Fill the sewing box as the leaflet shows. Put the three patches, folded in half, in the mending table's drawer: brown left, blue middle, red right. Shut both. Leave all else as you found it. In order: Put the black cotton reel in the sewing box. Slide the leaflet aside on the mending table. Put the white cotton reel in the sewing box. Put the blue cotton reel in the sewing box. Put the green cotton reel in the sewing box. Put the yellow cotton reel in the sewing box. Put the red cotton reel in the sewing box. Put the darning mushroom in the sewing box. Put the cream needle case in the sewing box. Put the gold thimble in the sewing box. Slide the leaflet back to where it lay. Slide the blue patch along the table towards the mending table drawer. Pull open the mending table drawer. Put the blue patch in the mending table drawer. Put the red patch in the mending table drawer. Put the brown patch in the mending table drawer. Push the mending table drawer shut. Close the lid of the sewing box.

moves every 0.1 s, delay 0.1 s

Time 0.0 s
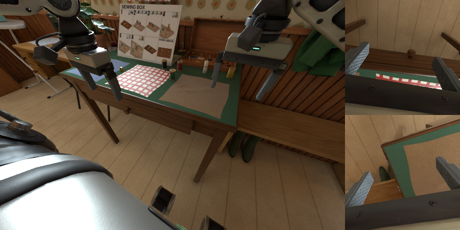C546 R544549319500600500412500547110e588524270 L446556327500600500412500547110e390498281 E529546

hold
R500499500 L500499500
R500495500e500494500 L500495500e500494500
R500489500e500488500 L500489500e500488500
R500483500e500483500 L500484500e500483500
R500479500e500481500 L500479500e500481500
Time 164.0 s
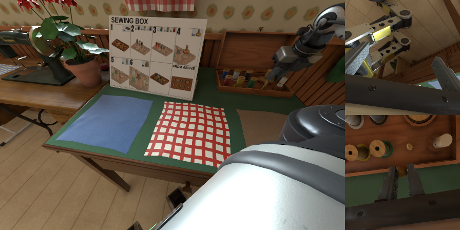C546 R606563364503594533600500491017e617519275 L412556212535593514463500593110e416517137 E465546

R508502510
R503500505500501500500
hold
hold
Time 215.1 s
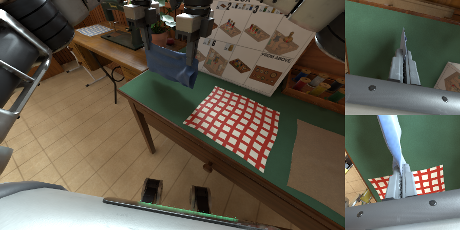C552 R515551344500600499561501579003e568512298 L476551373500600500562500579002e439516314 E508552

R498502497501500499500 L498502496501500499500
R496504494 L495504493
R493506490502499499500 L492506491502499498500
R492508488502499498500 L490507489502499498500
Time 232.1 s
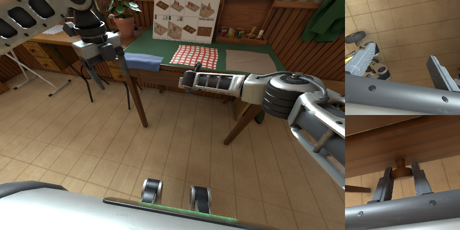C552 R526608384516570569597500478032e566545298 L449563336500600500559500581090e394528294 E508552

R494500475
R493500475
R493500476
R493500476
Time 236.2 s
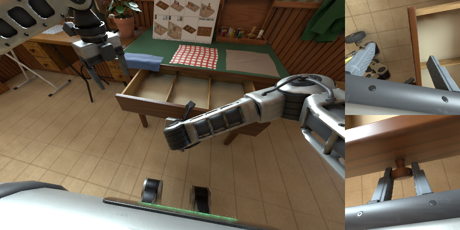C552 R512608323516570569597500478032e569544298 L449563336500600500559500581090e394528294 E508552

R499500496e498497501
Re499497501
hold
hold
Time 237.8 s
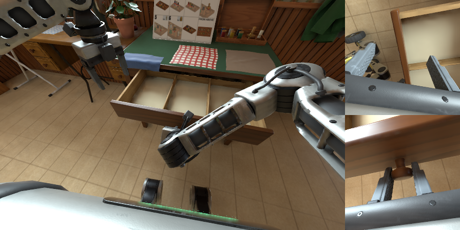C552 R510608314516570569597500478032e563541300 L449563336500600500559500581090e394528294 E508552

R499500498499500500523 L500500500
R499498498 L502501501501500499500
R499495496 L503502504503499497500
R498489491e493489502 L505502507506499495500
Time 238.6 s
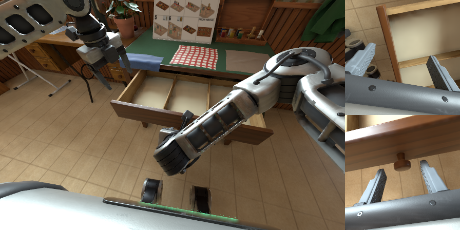C552 R508600308516570570598498480060e557532301 L453564341509599513557484581090e392529292 E508552

R499463503501492487500e487455496 L510502514513499492503
R499465506500492486500e488459493 L509502513512499492500
R499470508500493486500 L509502512511499492493
R500480512500493486500 L509502511510500493500
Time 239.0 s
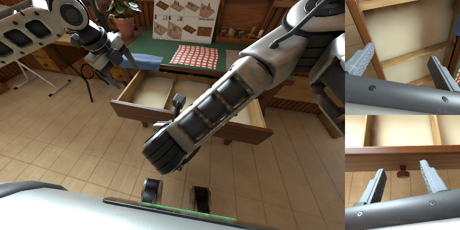C552 R508585309521566573597479491060e552514299 L457566347521593532552462577093e389532288 E508552

R500489515499493486500 L507502511509500494497
R500493517499493486500 L506502510508499494500
R501494517499493485500 L506502509508499494496
R501495517499493485500 L506501509508499494500
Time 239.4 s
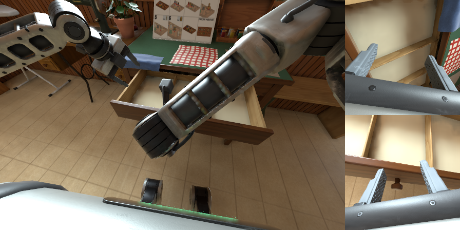C552 R508578315526561575591459502060e551508297 L460567352529585544547447571083e387534286 E508552

R501494517499493486500 L506502509508499495497
R501494517498493486500 L507502509508499495500
R502494517498494486500 L507502509508500495497
R501495517497494485500 L506501509508500494500
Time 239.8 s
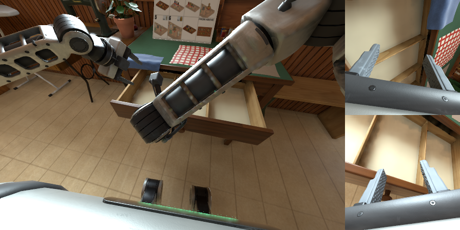C552 R508576323531556576579440512060e548504296 L463568356535576555541435564076e386536284 E508552

R501495517497494485500 L505501509509499494497
R501494517497494485500 L506502509509499495500
R501494517497494486500 L506502509508499495496
R501494517497495486500 L506501509508499495500
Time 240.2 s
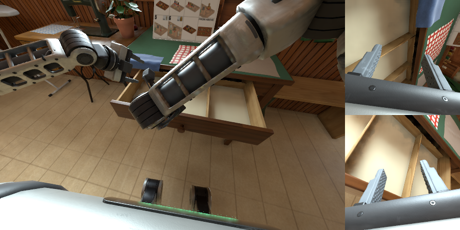C552 R509573331538551577559423522060e545501294 L466568360541564565534423554066e385540283 E508552

R500494517497495485500 L506501508508500495497
R499495516496495485500e493503500 L506501508508500495500
R500495516496496485500e497507502 L505501509508499495500
R500496514496496486500e497505501 L505501508508499495500
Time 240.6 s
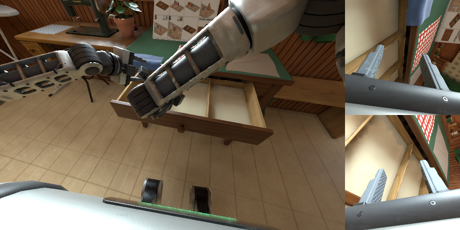C552 R509571339543546578538413530060e542502294 L469569364545552573528415544063e386543282 E508552

R500496512496496488500 L505501506507499496497
R501496509498498492500 L503500504505500497507
R501498506499499495500 L502500503502500498500
hold
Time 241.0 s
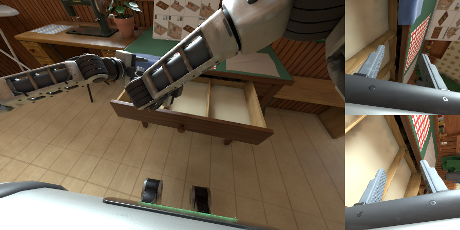C552 R509569344547542577523409536060e540502294 L470569367547543577523410537060e386546282 E508552

R500500501
hold
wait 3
L500500500501500500500 B504500504
B515500516
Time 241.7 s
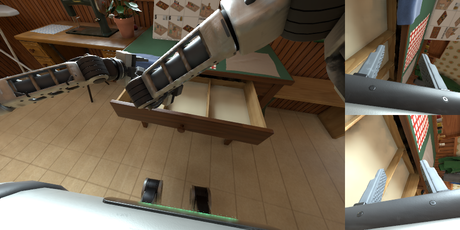C552 R509569344547542578522409536060e540502294 L471569367547543577522410537060e386546282 E508552

B530501532
R499501501 L499501502 B543502546
L498501501 B552502556
B556503561
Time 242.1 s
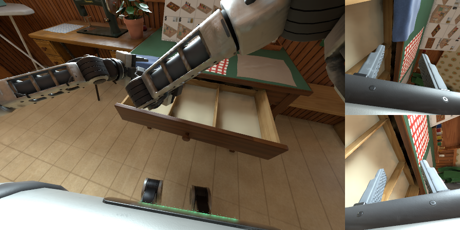C552 R509569344547542578522409536060e539502298 L470569367547542578522409536060e385546282 E508552

B555503560
R499500500 B550503554
B540502543
B526501529
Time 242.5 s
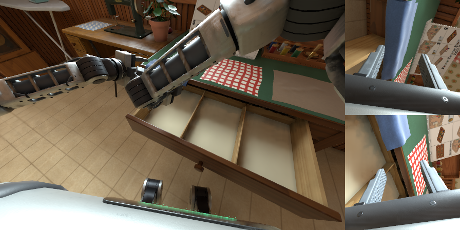C552 R509569344547542577522409536060e540502294 L470569367547542577522409536060e386546281 E508552

R501499499 B511500513
L502499499
hold
L500500500
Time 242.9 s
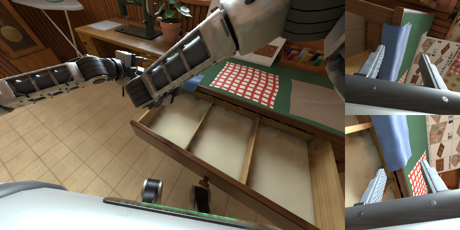C552 R509569344547542577522409536060e540502294 L470569367547542577522409536060e386546282 E508552

hold
hold
R500502501500500500504 L501502501
R501505502500499500503e503508504 L501505502501499500503
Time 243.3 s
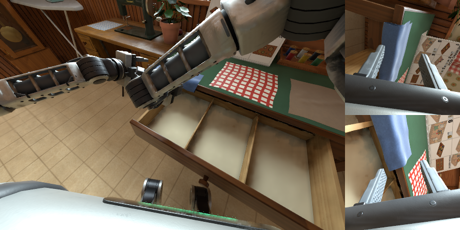C552 R509569344547542578522409536060e540502294 L470569367547542578522409536060e386546282 E508552

R501510504501499499500e503512505 L502509504501499499500
R502513505502500499503e501517506 L504513507502500499504
R503516507503500499500e502522507 L504517508503500498500
R504519507503500498505e502525507 L503519508503500498503
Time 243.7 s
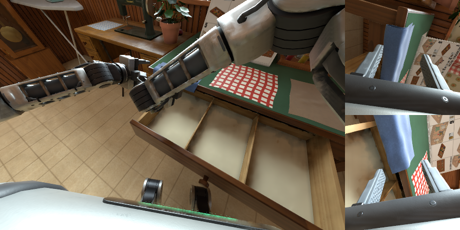C552 R509573346547540579521408534066e541507296 L472574369547540579521408534066e388549283 E508552

R505520508503501498500e501525506 L504520508502501498500
R505519508503501498500e502524505 L504519509502501499500
R506517510502500499500 L506517511502500499500
R507514513e505516503 L507514514502500499500
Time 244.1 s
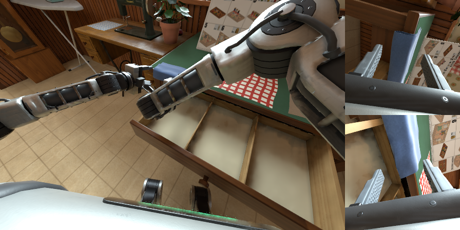C552 R512583350549535580518406530069e542520299 L474583374549535580519406530069e392557284 E508552

R508510514501500500500e509515503 L508510514
R508507513500500500504e509510502 L508507513500500500504
R506504510e506504501 L506503510
R504502506 L504501506500500500497
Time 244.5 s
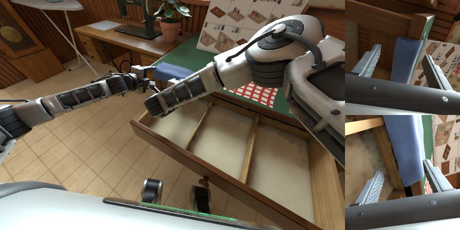C552 R515586355549535580518406529073e545524300 L477586379549535580518406529073e396559287 E508552

R502500503500500500497 L502501503
hold
R500500500 L500500500
hold
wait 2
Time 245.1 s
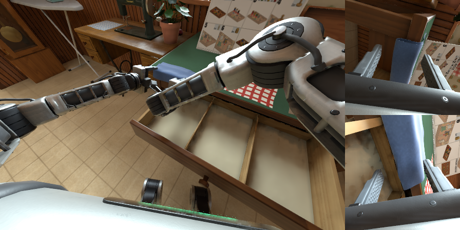C552 R516586357549535580518406530070e545524300 L478586380549535580518406529070e397560288 E508552

hold
hold
R500500498
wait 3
R501500503 L501500502
R503500506 L503500505
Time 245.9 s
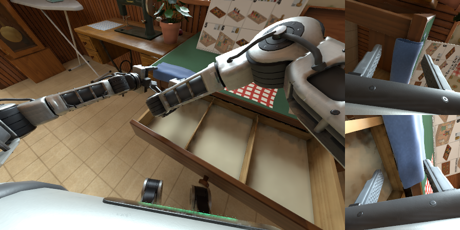C552 R516586356549535580518406530070e545524300 L478586380549535580518406529070e397560288 E508552

R506501510 L506499510
R509500514 L508498514
R510500515 L509498516
R510499515 L509499515
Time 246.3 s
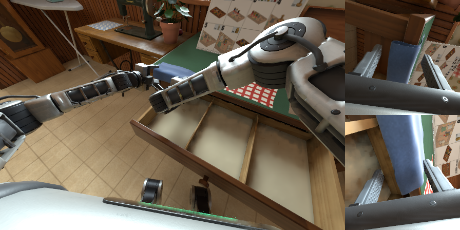C552 R518586360549535580518406530070e547525300 L480586384549534580518406529070e400559291 E508552

R507499511 L507500511
R504499507 L504499506
R501496503 L501497502
R500494500 L500494500
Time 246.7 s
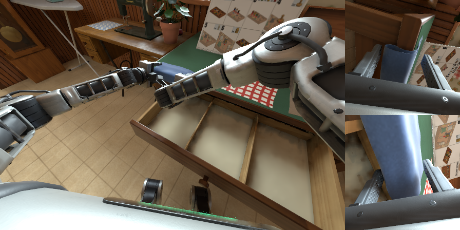C552 R521586365549535580518406530070e549524300 L483586389549535580518406529070e405559295 E508552

R498493497 L498492497
R497492495 L497492495
R496491492 L495492493
R496491492500500500496 L496492492500500500496
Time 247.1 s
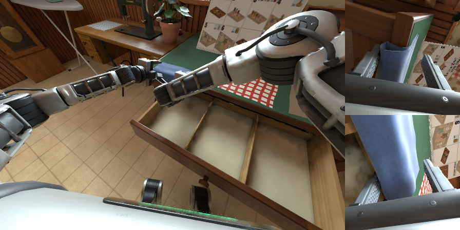C552 R520583364549535580518406530070e549522300 L482583388549535580518406529070e403557295 E508552

R497493494 L497494494
R498495497500500500484 L498496497500500500482
R498498499 L498497498
R498499499500500500486 L499498498500500500468
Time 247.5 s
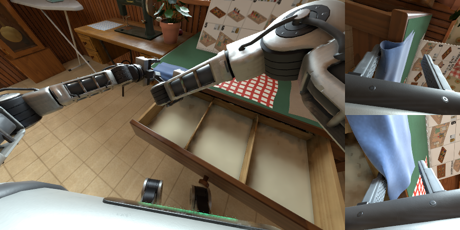C552 R519580362549535580518406530052e549520300 L481580386549534580518406529070e400556293 E508552

R498499498 L499499498
R498499498500500500486 L499498498500500500472
R499498498 L499498498
R499498497500500500488 L499499498500500500488
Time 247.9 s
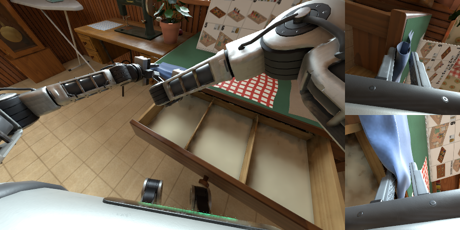C552 R518579361549535580518406530024e549520300 L480579385549535580518406529024e400556293 E508552

L498500498
R499499499500500500494 L499500498500500500494
R499500499500500500494 L499500499500500500494
R499501498500500500495 L499500499
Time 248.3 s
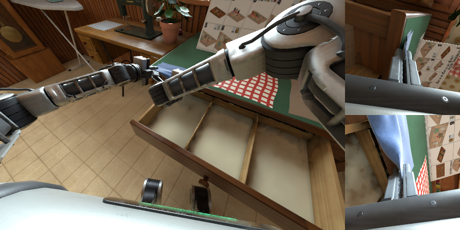C552 R518579360549535580518406530004e549519300 L480579384549535580518406529003e399555292 E508552

hold
hold
hold
R500497500499500501500 L500498500499500500500
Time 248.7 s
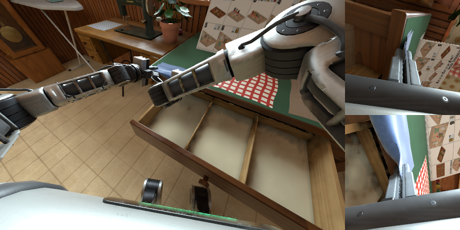C552 R518579360549535580518406530002e548519300 L479579384549535580518406529003e399555292 E508552

R500494500497500502500 L500495500497500502500
R500490500493500504500 L500489500493500504500
R500487500490500506500 L500485500490500506500
R500483500488500507500 L499482499488500508500
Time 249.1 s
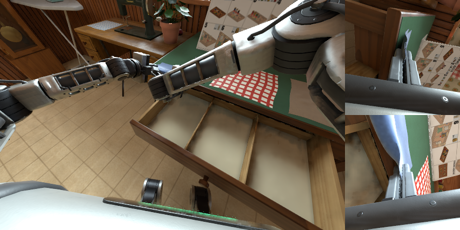C552 R518576360547543577522410537002e551517299 L479575384547542577522409536003e398551294 E508552

R500481499487500508500 L499481499486500509500
R500480498486500509500 L500481498486500509500
R500481497485500509500 L500482496486500509500
R501482496486499509500 L500483493485499508500
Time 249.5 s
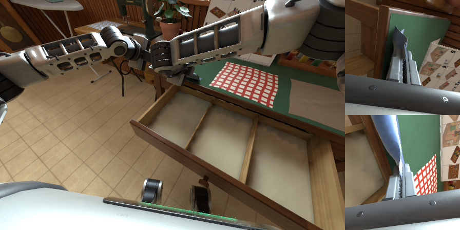C552 R518567359541563566533422554002e558510298 L479567383540563567533422553003e401538299 E508552

R502484495486498508500 L500484490485497508500
R502486493486496508500 L500486487486496508500
R502488491486496508500 L500487485486496508500
R502488489486496508500 L500488484486496508500
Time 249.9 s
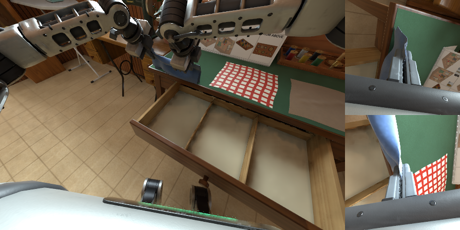C552 R518561356529580552538440570002e566507297 L479561378529580553538440570003e407530304 E508552

R503488489486495508500 L500489484486496508500
R503488489485495507500 L500489483485495508500e519481508
R504489489485496507500 L501489482485495507500e519481507
R504490489486495506500 L502489481486495506500
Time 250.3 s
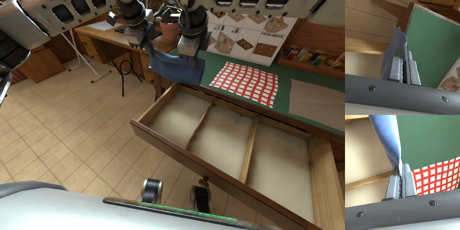C552 R519555351516592535539462584002e572506295 L479555370516592535539462584003e414522308 E508552

R506491489487494506500 L502490481487495506500
R509494489489493505500 L504492479489493505500
R513496489491492503500 L507495476491491503500
R515498488493490501500 L509498473494490502500
